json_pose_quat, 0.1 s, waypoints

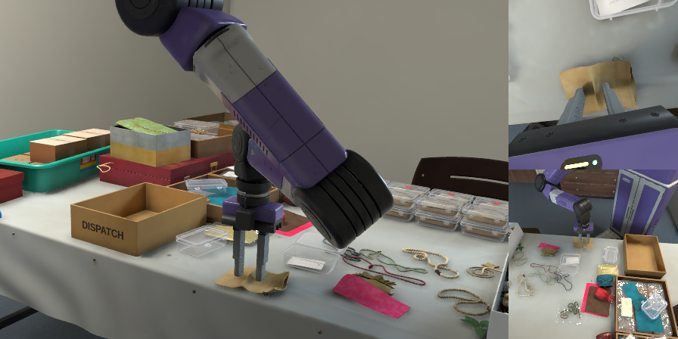R 493 144 21, 1 0 -100, 78 -62 0, 35. Camera 212 -855 474, 26 94 -23, 97 -26 5
{"arm": {"position": [0.493, 0.144, 0.021], "rotation": [0.001, 0.901, 0.434, 0.002], "gripper": 0.035}}

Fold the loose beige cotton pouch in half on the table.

{"arm": {"position": [0.492, 0.144, 0.029], "rotation": [-0.003, 0.899, 0.437, 0.001], "gripper": 0.089}}
